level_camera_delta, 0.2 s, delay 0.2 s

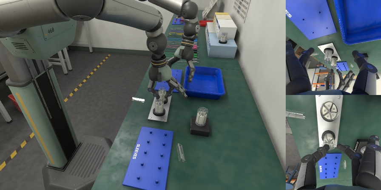R 70 462 643, 11 99 -3, 99 -11 -9, 19, tips 0 -20 145, 23 94 136, 0 17 147, -23 96 135. L 169 462 813, -23 93 -30, 80 0 -60, 105, tips 0 62 145, 23 -102 129, 0 -61 147, -23 -102 129. Base. Camera 568, -2 58 81, 100 3 0

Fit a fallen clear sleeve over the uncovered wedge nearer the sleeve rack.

R500500500500500500507t500497500i500504496m500504499r500505496 L500500500500500500501t500500500i500500500m500499500r500500500 B500500500
